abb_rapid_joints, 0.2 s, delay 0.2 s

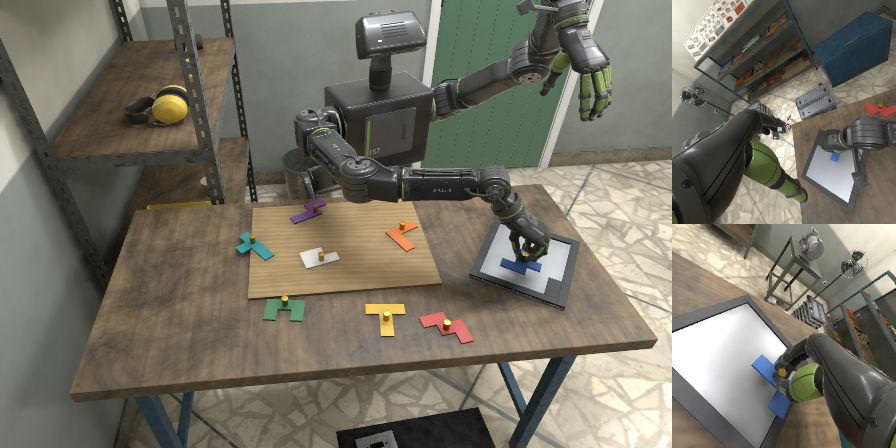R joints 95 3 -84 59 88 -60 3, 596 104 911, 4 -1 -100, 60 80 1, 4, tips 15 39 123, 23 60 126, 6 54 124, -10 43 56, -22 42 51. L joints 129 16 -66 47 75 -109 30, 532 151 1264, 0 -1 -100, -100 0 0, 96, tips 15 12 123, 21 -106 124, 4 -106 125, -13 -107 122, -28 -104 102. Torso joints 279. Base. Camera 1163 -614 1687, -71 29 -64, 39 92 -1
T_ROB_R: MoveAbsJ [95.1,3.2,-84.5,58.8,87.6,-59.8,2.8], vmax, fine, tool0;
T_ROB_R: g_MoveTo 3.6;
T_ROB_R: Set_thumb [15.3,38.6,123.4];
T_ROB_R: Set_index [23.4,59.9,125.8];
T_ROB_R: Set_middle [6.4,54.4,124.2];
T_ROB_R: Set_ring [-9.9,42.9,55.9];
T_ROB_R: Set_little [-21.8,41.5,51.2];
T_ROB_L: MoveAbsJ [128.8,15.7,-66.4,47.4,74.9,-108.6,29.8], vmax, fine, tool0;
T_ROB_L: g_MoveTo 96.0;
T_ROB_L: Set_thumb [15.1,12.0,123.1];
T_ROB_L: Set_index [21.1,-105.6,124.2];
T_ROB_L: Set_middle [4.0,-106.2,125.3];
T_ROB_L: Set_ring [-12.5,-106.9,121.5];
T_ROB_L: Set_little [-28.1,-104.4,102.2];
Set_torso [279.4];
Set_base [0.0,0.0,0.0];

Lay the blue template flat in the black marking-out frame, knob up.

T_ROB_R: MoveAbsJ [95.1,3.6,-84.4,59.2,87.6,-59.8,2.9], vmax, fine, tool0;
T_ROB_R: g_MoveTo 0.0;
T_ROB_R: Set_thumb [17.9,51.3,118.8];
T_ROB_R: Set_index [20.8,45.7,120.6];
T_ROB_R: Set_middle [6.7,54.2,124.1];
T_ROB_R: Set_ring [-10.0,42.3,56.1];
T_ROB_R: Set_little [-21.1,40.8,51.3];
